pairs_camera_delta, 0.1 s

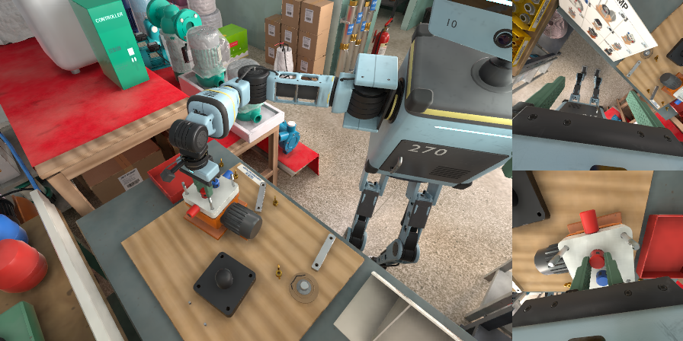R -152 58 788, 4 67 74, -83 -39 40, 25. L 424 8 369, 3 67 74, -96 -19 21, 110. Base. Camera 772, -3 -67 -74

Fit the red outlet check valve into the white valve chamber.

R: position x=+1 y=+5 z=+5 rotation rx=+0.1 ry=+0.0 rz=-0.1 grip=-24 | L: position x=+0 y=+0 z=+0 | base forward=+0 left=+0 turn_left=+0.0
